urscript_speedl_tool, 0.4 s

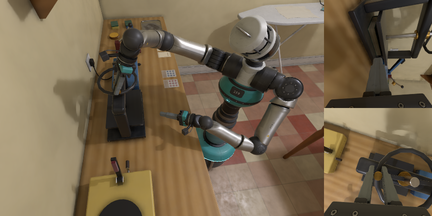R -185 524 496, -41 90 -15, -35 0 94, 18. L 9 751 536, -91 20 37, -19 -98 8, 0. Camera 1635, 1 79 61, 100 -1 0

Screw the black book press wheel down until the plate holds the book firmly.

speedl(in_tool([0.134, 0.166, 0.064, 0.00, 0.04, -0.02]), a=5) # right
rq_move(209) # right
speedl(in_tool([0.000, 0.000, 0.000, 0.00, 0.00, 0.00]), a=5) # left
rq_move(254) # left
